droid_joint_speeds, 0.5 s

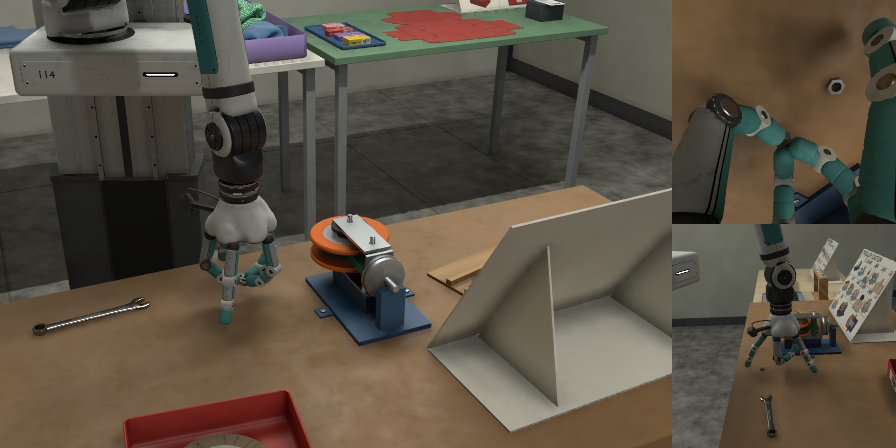R joints -41 46 121 1 13 -56, 368 272 27, 0 0 -100, -12 99 0, 9, tips 0 -13 132, 93 -30 143, 7 10 132, -8 10 132, -98 -31 142. Torso joints 861. Camera 1439 381 664, -89 3 -45, 3 100 1

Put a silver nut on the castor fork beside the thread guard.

[0.00, -0.15, 0.06, 0.00, 0.09, 0.01, 1.00, 0.000, 0.000, 0.000, 0.000, 0.000, 0.000, 0.000, 0.000, 0.000, 0.000, 0.000, 0.000, 0.000, 0.000, 0.000, 0.000]
